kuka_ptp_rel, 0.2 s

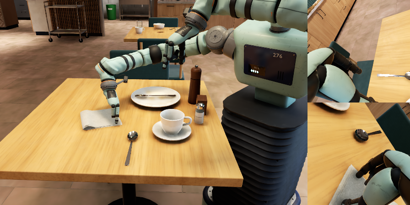R joints 47 69 -25 77 126 -82 -35, 576 -377 14, 1 0 -100, 45 89 0, 27, tips 10 12 104, 13 67 105, 5 37 63. L joints 130 30 -75 88 109 -99 120, 525 -122 286, -1 -16 -99, -100 4 1, 38, tips 13 -3 106, 13 -71 108, 5 -36 62. Torso joints 131. Camera 1046 359 492, -61 -66 -43, -74 68 0

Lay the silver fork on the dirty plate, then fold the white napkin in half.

R: PTP_REL {A1 -3.03, A2 1.74, A3 0.94, A4 5.34, A5 3.06, A6 -2.57, A7 -2.77}
R: GRIP(27.6)
R: SET_thumb({thumb_x 1.5, thumb_y 0.2, thumb_z 0.6})
L: PTP_REL {A1 -3.56, A2 -2.53, A3 -0.49, A4 2.75, A5 -7.16, A6 5.34, A7 3.58}
L: GRIP(44.0)
L: SET_thumb({thumb_x 0.0, thumb_y 14.9, thumb_z -2.8})
L: SET_index({index_x 0.1, index_y -12.4, index_z -2.8})
L: SET_middle({middle_x 0.0, middle_y 0.0, middle_z 3.5})
